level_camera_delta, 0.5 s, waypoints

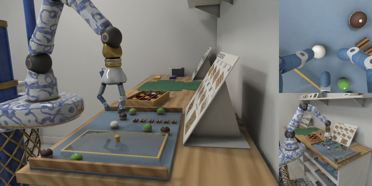R -95 222 888, 1 100 1, 99 -1 10, 43, tips 0 -29 146, 26 15 146, -26 15 147. Base. Camera 307, -1 19 98, 100 4 0

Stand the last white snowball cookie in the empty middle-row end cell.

R494531481499499500499t500500500i500500500m501500500 B500500500
